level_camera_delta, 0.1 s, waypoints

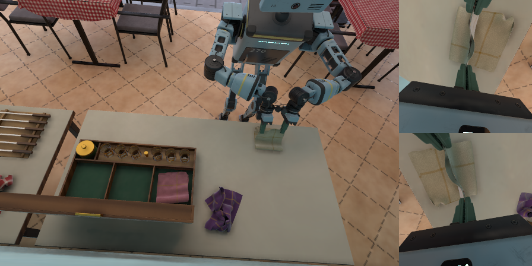R 393 941 572, 5 91 -41, -5 -41 -91, 2. L 507 943 577, -9 91 -40, 6 41 91, 2. Base. Camera 1022, 5 86 50, 100 -6 0

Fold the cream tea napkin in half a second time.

R499479482498500500498 L498479481498499500503 B501500500
